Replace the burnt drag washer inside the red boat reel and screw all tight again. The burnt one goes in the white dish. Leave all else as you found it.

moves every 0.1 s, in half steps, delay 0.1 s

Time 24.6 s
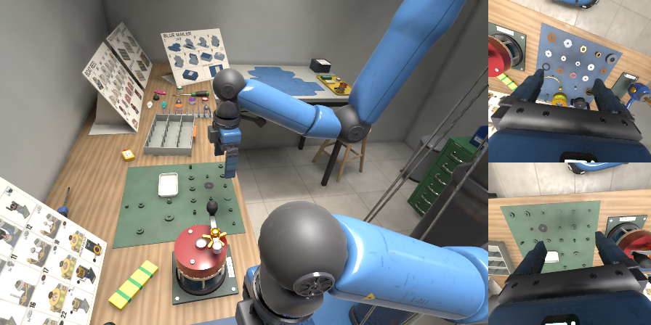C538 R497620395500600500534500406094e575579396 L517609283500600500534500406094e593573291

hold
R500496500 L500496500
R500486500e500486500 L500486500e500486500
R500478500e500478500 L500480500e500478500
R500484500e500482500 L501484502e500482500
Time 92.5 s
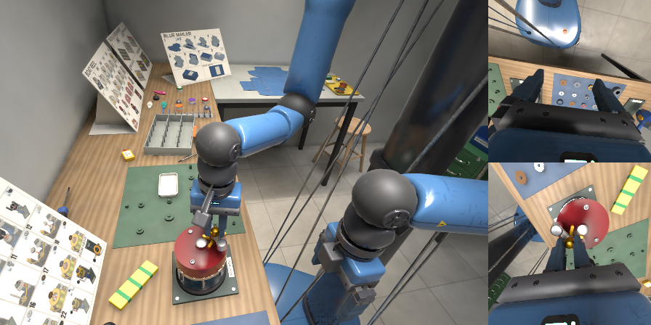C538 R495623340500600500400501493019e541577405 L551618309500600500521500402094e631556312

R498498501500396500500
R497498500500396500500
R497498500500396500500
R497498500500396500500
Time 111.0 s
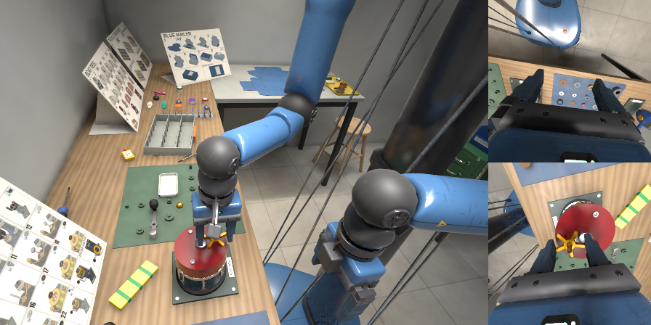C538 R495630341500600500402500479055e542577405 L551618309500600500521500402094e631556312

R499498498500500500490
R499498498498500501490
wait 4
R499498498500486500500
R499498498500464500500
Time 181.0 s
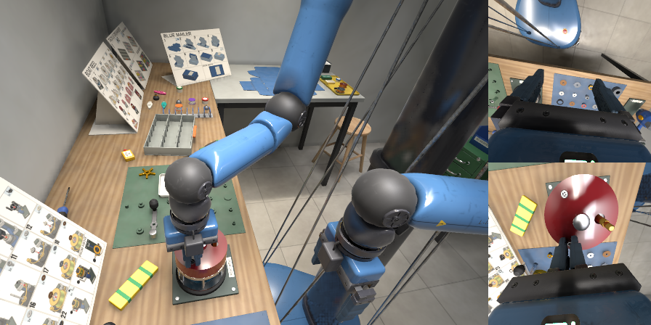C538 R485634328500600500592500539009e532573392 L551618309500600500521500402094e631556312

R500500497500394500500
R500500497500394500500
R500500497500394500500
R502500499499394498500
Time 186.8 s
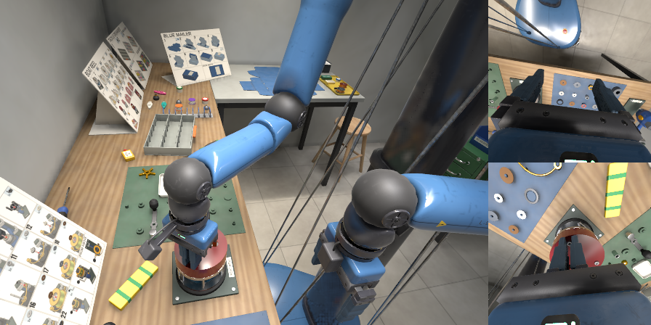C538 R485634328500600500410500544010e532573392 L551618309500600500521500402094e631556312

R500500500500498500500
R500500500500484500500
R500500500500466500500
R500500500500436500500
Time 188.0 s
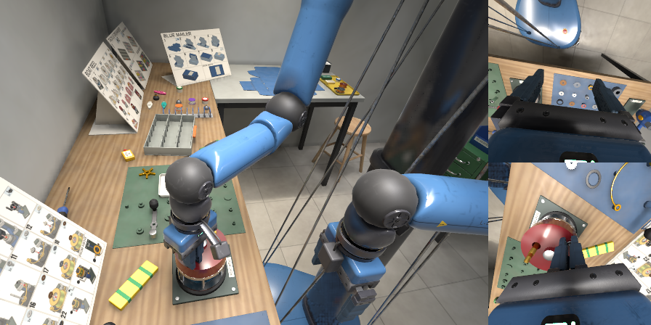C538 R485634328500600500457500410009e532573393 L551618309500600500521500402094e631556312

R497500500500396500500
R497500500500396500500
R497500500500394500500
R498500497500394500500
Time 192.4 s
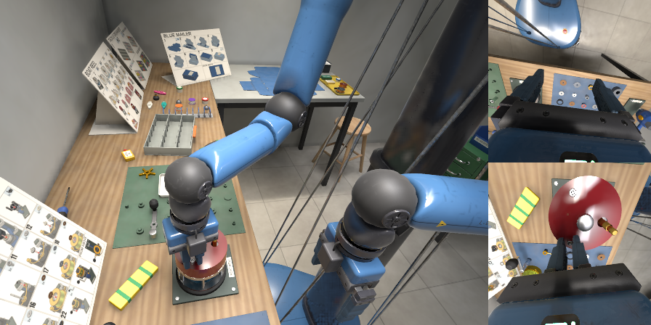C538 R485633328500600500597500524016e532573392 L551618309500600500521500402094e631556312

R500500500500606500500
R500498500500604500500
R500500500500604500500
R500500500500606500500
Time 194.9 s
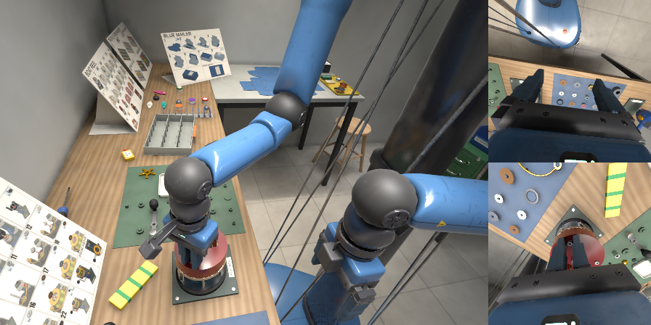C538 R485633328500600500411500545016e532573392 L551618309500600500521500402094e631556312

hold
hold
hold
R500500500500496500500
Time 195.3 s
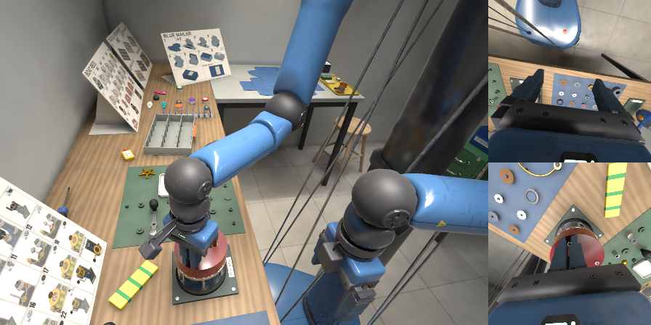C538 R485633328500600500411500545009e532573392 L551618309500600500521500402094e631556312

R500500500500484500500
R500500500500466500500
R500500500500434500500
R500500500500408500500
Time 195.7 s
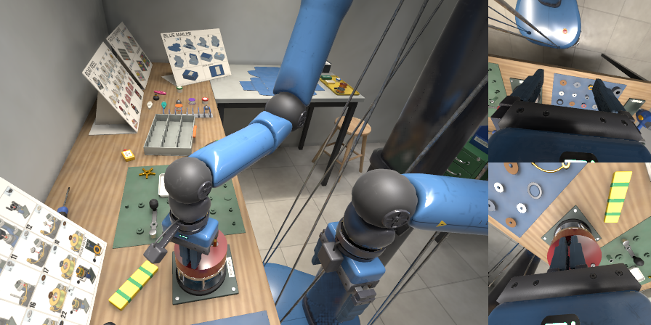C538 R485633328500600500402500517009e532573392 L551618309500600500521500402094e631556312

R500500500500398500500
R500500500500394500500
R498500501500394500500
R498500501500394500500
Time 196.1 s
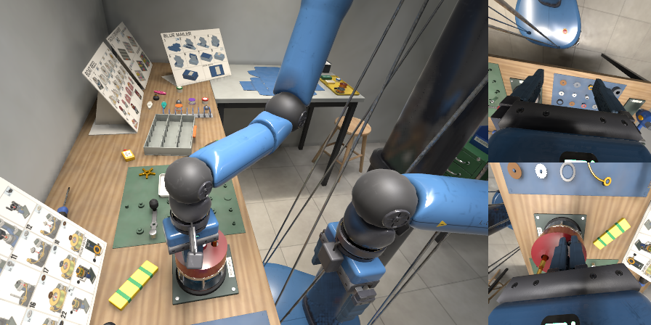C538 R485633328500600500419500442009e532573392 L551618309500600500521500402094e631556312

R498500501500394500500
R497500500500394500500
R497500500500394500500
R497500500500394500500
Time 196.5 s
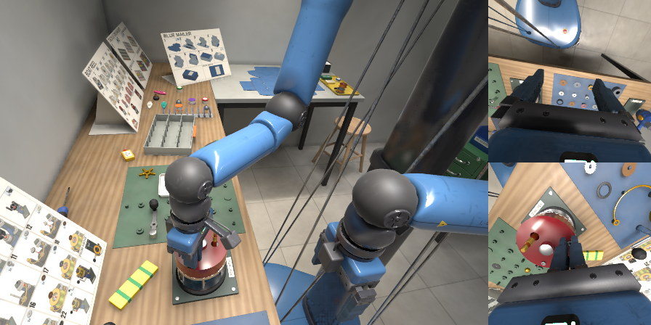C538 R485633328500600500476500403009e532573392 L551618309500600500521500402094e631556312

R497500500500394500500
R497500500500396500500
R498500497500396500500
R498500497500394500500
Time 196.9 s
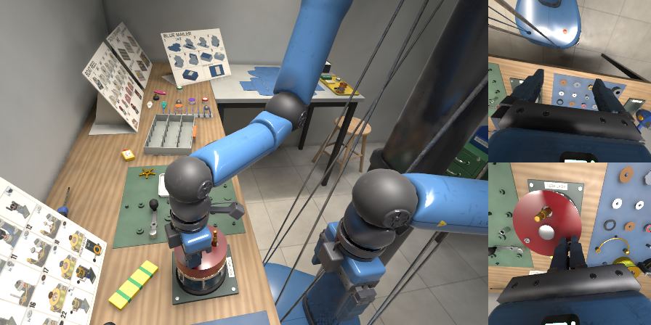C538 R485633328501600500553500415009e532573392 L551618309500600500521500402094e631556312

R498500497498394501500
R498500497498394501500
R498500497498394501500
R499500496500394500500
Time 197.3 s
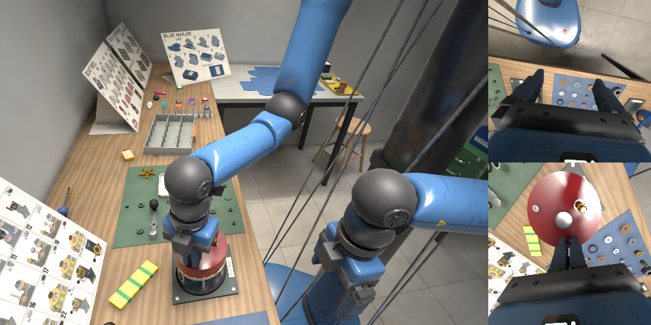C538 R485633328500600500599500490009e532573392 L551618309500600500521500402094e631556312

R499500496500394500500
R500500497498394501500
R500500497497394500500
R500500497499394498500
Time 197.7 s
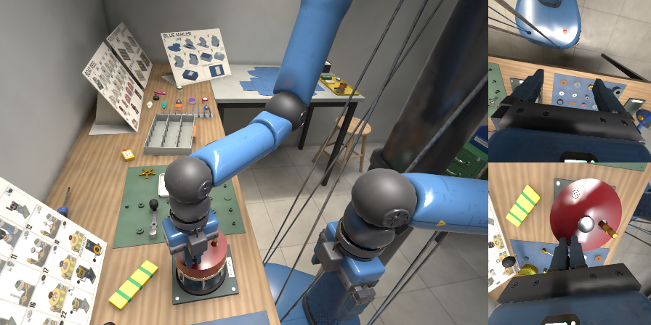C538 R484633328500600500576500565009e532573393 L551618309500600500521500402094e631556312

R500500497500394500500
R500500497500394500500
R500500497500394500500
R502500499500394500500
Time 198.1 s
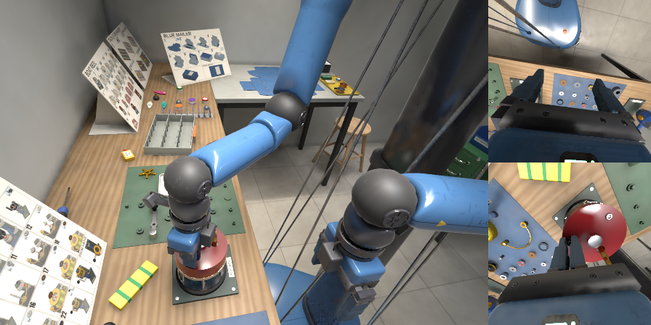C538 R484633328500600500516500599009e532573392 L551618309500600500521500402094e631556312

R502500499500394500500
R502500499499398498500
R502500499499424498500
R502500499500452500500
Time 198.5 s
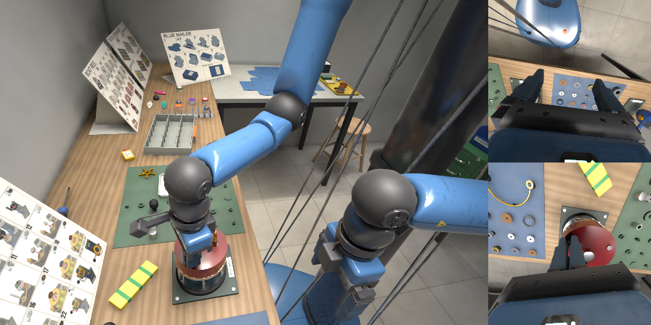C538 R484633328500600500443500582009e532573392 L551618309500600500521500402094e631556312

R502500499500476500500
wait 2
R500500500500500500514
R500500500500500500507
hold
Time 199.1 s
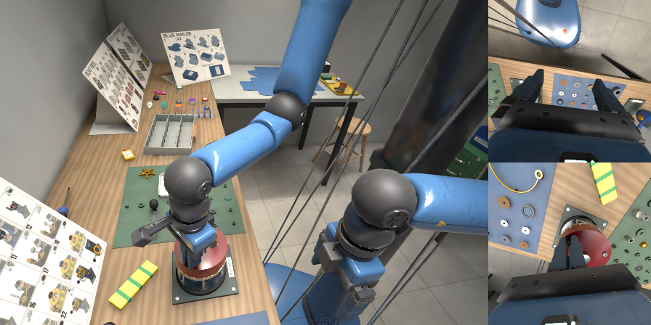C538 R484633328500600500431500572009e532573392 L551618309500600500521500402094e631556312

hold
hold
hold
R500500500500504500500
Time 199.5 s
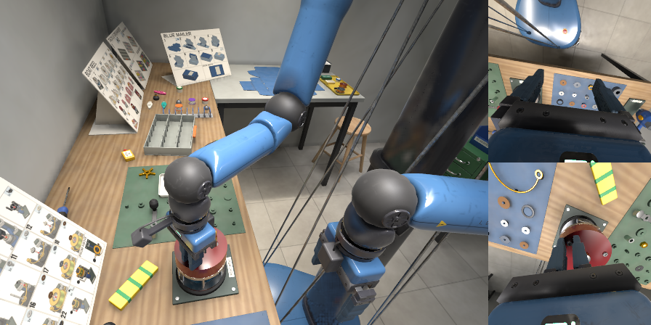C538 R484633328500600500431500572016e532573392 L551618309500600500521500402094e631556312

R500500500500516500500
R500500500500534500500
R500498500500564500500
R500498500500590500500
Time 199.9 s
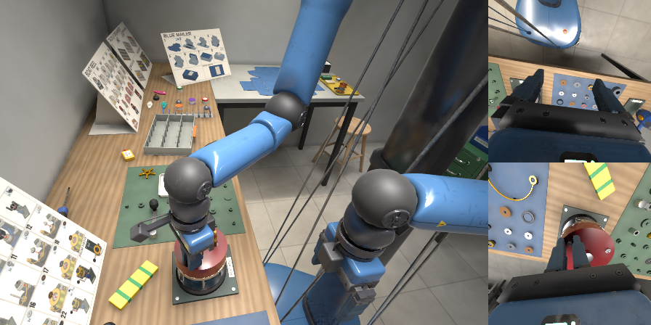C538 R484633328500600500453500589016e532573392 L551618309500600500521500402094e631556312

R500500500500602500500
R500500500500604500500
R500500500500604500500
R501500502500604500500
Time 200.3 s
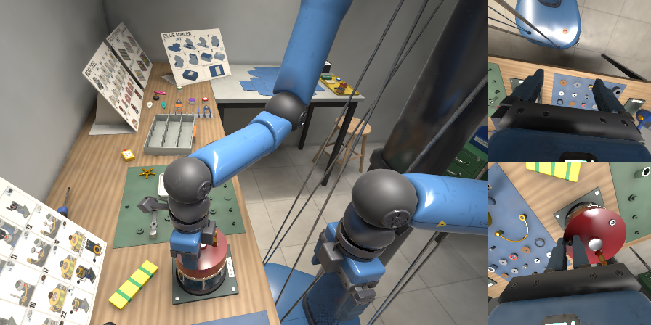C538 R484633328500600500520500598016e532573392 L551618309500600500521500402094e631556312

R501500502500604500500
R500498500500604500500
R500498500500604500500
R500500500500604500500
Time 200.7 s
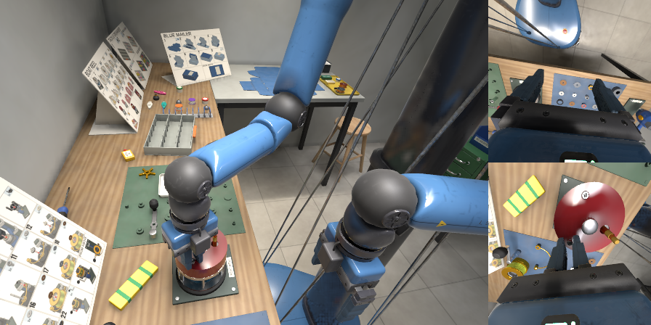C538 R485633328500600500584500554016e532573392 L551618309500600500521500402094e631556312

R500500500500604500500
R500500500500604500500
R500500500500604500500
R500500500500604500500
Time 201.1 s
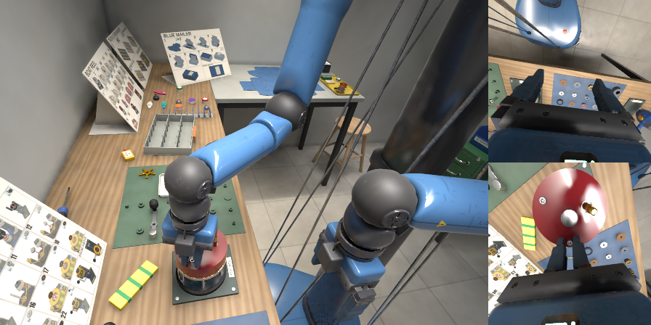C538 R485633328500600500595500468016e532573393 L551618309500600500521500402094e631556312

R500500500500604500500
R500500500500604500500
R500500500500604500500
R500498500500604500500
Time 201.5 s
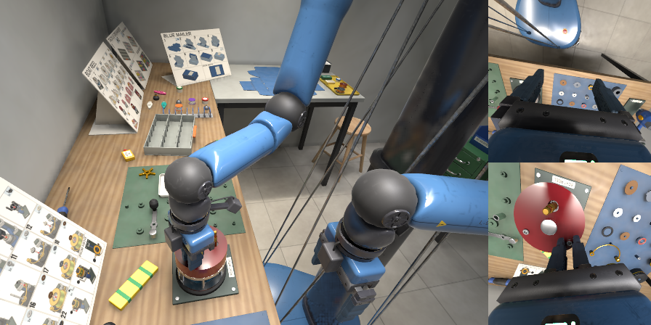C538 R484633328500600500553500415016e532573392 L551618309500600500521500402094e631556312

R500498500500604500500
R500500500500604500500
R500500500500604500500
R500500500500604500500
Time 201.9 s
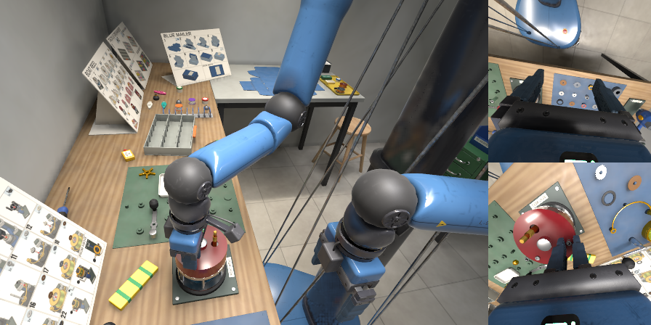C538 R484633328500600501476501403016e532573392 L551618309500600500521500402094e631556312

R500500500498606501500
R500500500498604501500
R501498502500604500500
R500498500500604500500
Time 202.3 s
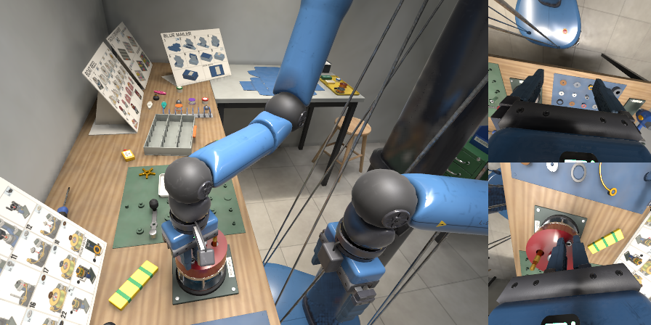C538 R484633328500600500414500449016e532573392 L551618309500600500521500402094e631556312

R500500500500604500500
R500500500500600500500
R500500500500576500500
R500500500500546500500
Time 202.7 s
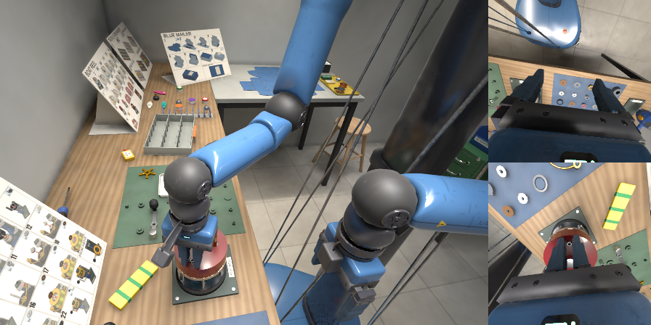C538 R484633328500600500402500522016e532573392 L551618309500600500521500402094e631556312

R500500500500522500500
hold
hold
R500500500500500500484
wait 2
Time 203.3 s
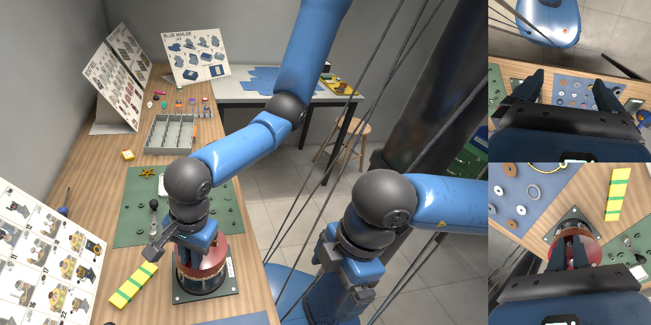C538 R484633328500600500407500536016e532573392 L551618309500600500521500402094e631556312

hold
R500498500
hold
R500498500500498500500
R500498500500484500500
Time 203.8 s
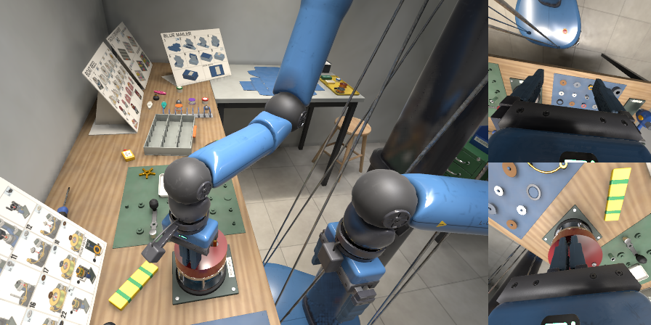C538 R485633328500600500407500536009e532573392 L551618309500600500521500402094e631556312

R500498500500466500500
R500498500500436500500
R500498500500410500500
R500498500500398500500
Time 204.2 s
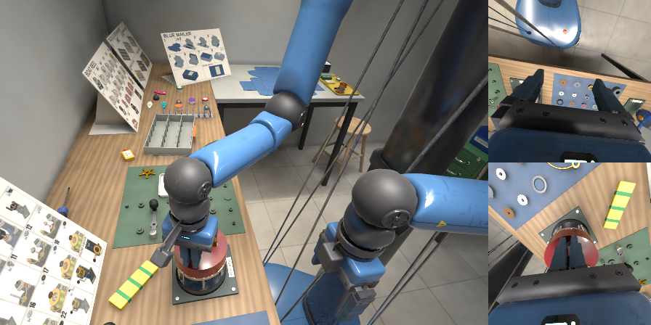C538 R485633328500600500400500509009e532573392 L551618309500600500521500402094e631556312

R498498501500396500500
R498498501500396500500
R498498501500396500500
R497498500500396500500
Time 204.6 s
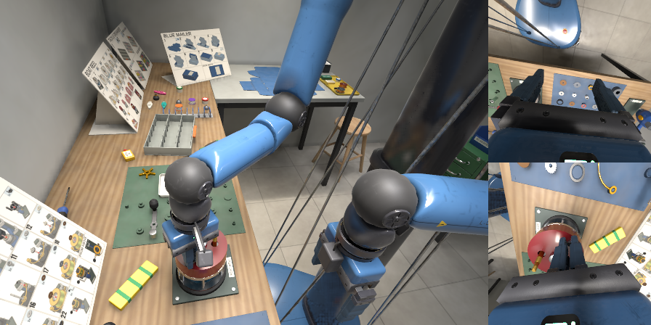C538 R485633328500600500430500429009e532573392 L551618309500600500521500402094e631556312

R497498500500396500500
R497498500500396500500
R497498500500396500500
R497498500500396500500
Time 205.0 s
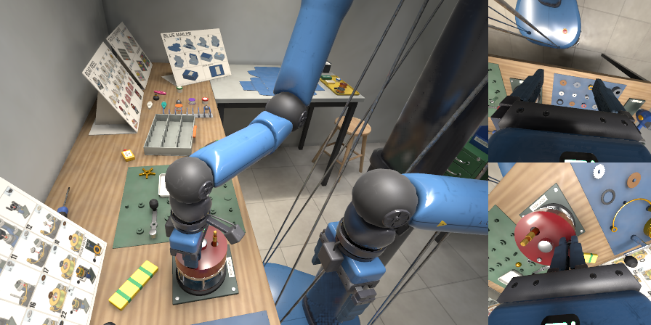C538 R485633328500600500491500400009e532573392 L551618309500600500521500402094e631556312

R496498498500396500500
R498498497500396500500
R498498497500396500500
R498498497498396501500
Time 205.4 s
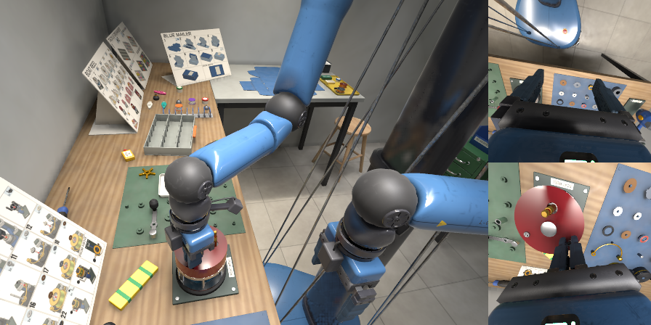C538 R485633328500600501565500424009e532573392 L551618309500600500521500402094e631556312

R498498497498396501500
R498498497500396500500
R499498496500396500500
R499498496499396498500
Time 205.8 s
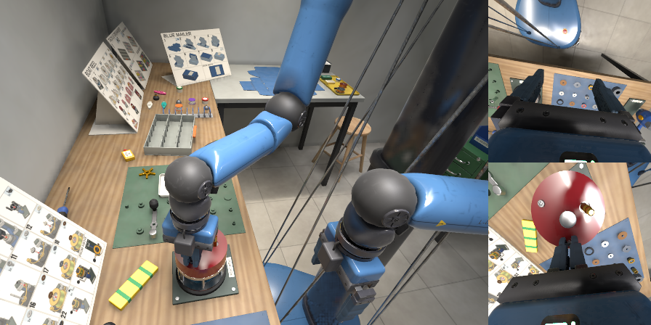C538 R485633328500600501600500493009e532573392 L551618309500600500521500402094e631556312

R499498496499394498500
R500498497498394501500
R500498497498396501500
R500500497500396500500
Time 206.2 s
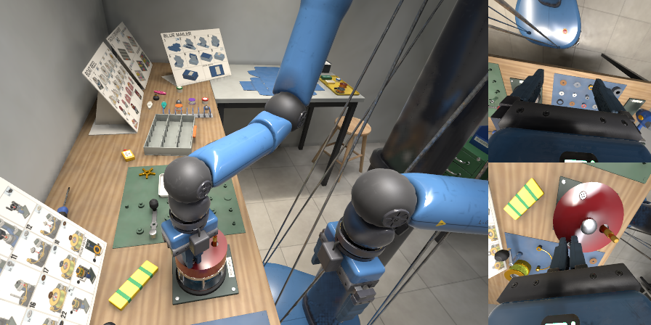C538 R484633328500600500574500567009e532573392 L551618309500600500521500402094e631556312

R500500497499396498500
R502500499499396498500
R502500499500396500500
R502500499500396500500
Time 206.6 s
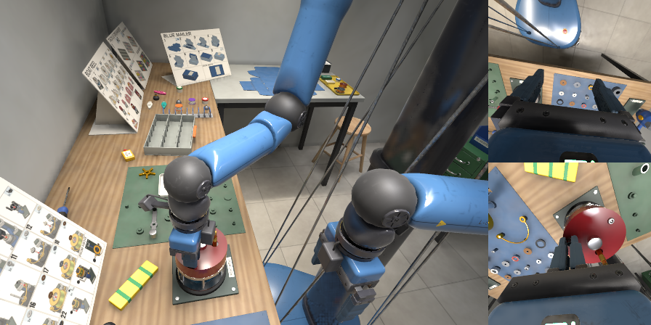C538 R484633328500600500494500600009e532573392 L551618309500600500521500402094e631556312

R502500499500400500500
R502500499500426500500
R500498500500452500500
R500496500499476498500
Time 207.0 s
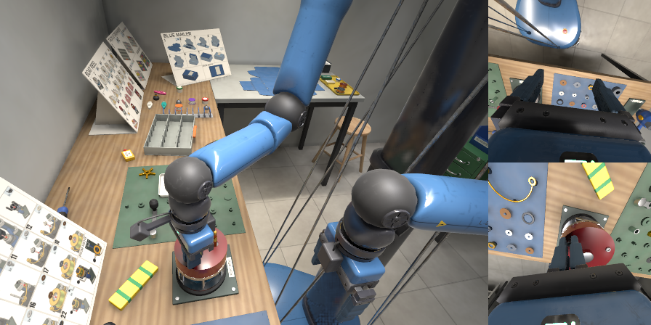C538 R484633328500600500436500577009e532573392 L551618309500600500521500402094e631556312

R500494500
hold
hold
hold
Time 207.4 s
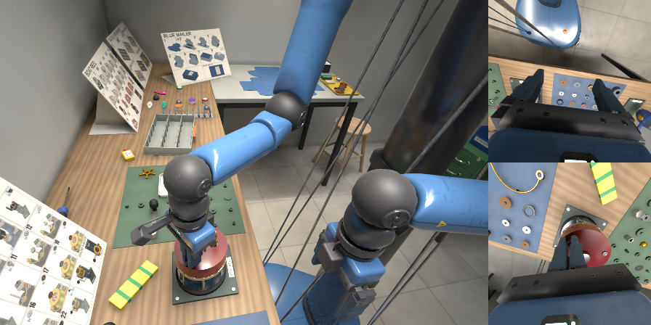C538 R484632328500600500431501572009e532573392 L551618309500600500521500402094e631556312

hold
R501478502
R501460507500504500500
R497464528500512500500
R493480552500524500500
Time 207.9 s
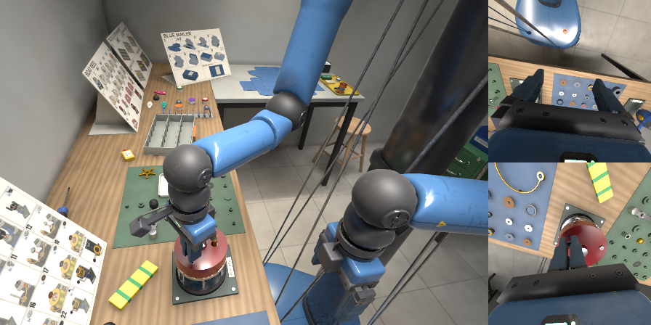C538 R484627329500600499433501574010e532574393 L551618309500600500521500402094e631556312

R488498578500536500500
R486510598503542500500
R487516605503546500500
R488516607500548500500
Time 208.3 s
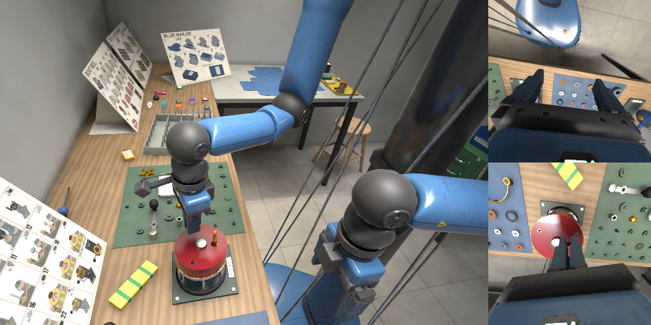C538 R482627347500600500456500590010e536576403 L551618309500600500521500402094e631556312

R487516605500546500500
R487518605501546502500
R485524604503546500500
R486532598503544500500
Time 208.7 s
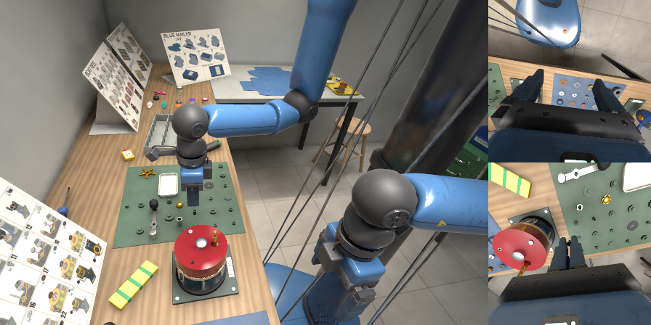C538 R479631371500600499490501600009e545578413 L551618309500600500521500402094e631556312

R488554578501534502500
R492574555501524502500
R495568529501512502500
R497548510501504502500
